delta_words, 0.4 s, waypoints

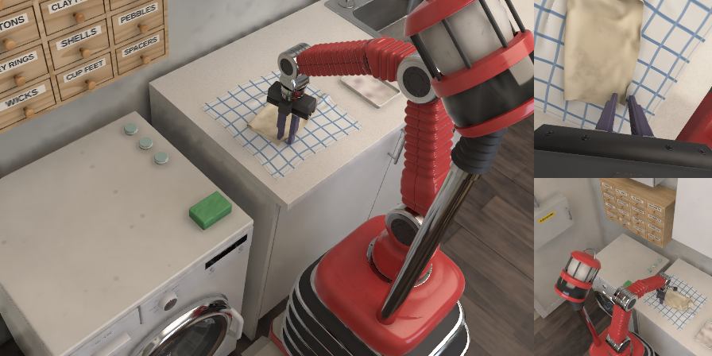R 173 1189 1182, 2 100 -1, 85 -2 -52, 24. Camera 2120, 8 76 65, 100 -10 0

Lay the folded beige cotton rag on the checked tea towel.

R left 1 up 1 tipaway 0 close 24
